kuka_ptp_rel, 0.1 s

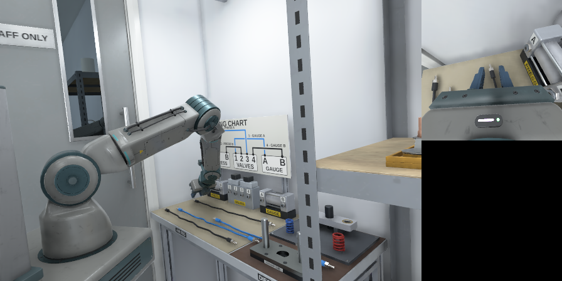R joints 42 68 40 87 -140 -20 -112, 732 -32 44, 54 57 -62, 72 -69 0, 32. Torso joints 539. Base. Camera -398 -489 389, 95 31 -8, 30 -95 -8

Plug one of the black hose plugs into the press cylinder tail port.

PTP_REL {A1 -0.38, A2 0.74, A3 -0.11, A4 -0.65, A5 -0.04, A6 0.11, A7 -0.18}
